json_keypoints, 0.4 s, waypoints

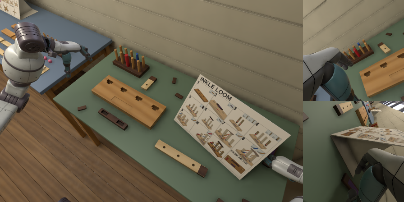R 842 -733 831, 50 -5 -86, 12 99 1, 29, tips 24 24 134, 24 93 135, 8 54 92. L 719 275 1050, 0 0 -100, -100 0 0, 119, tips 21 14 152, 30 -130 154, 6 -130 154. Base. Camera 370 -394 1637, 49 33 -81, 53 -85 -3
{"right": {"points": [781.9, -726.0, 935.0, 839.0, -757.1, 831.1, 844.9, -708.1, 831.4], "thumb": [24.1, 23.8, 133.7], "index": [24.3, 92.7, 135.4], "middle": [8.5, 54.4, 92.5]}, "left": {"points": [719.0, 274.7, 1170.2, 649.4, 274.7, 1050.2, 788.4, 274.8, 1050.2], "thumb": [21.4, 13.5, 151.9], "index": [29.9, -129.6, 153.6], "middle": [5.8, -130.1, 154.5]}, "base": [0.0, 0.0, 0.000]}

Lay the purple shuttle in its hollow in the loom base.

{"right": {"points": [799.0, -718.8, 921.8, 855.3, -750.6, 817.7, 862.2, -701.4, 818.2], "thumb": [24.5, 23.3, 133.9], "index": [24.4, 93.1, 135.5], "middle": [8.3, 54.3, 92.1]}, "left": {"points": [719.1, 274.9, 1170.1, 649.6, 274.9, 1050.1, 788.6, 274.9, 1050.0]}}
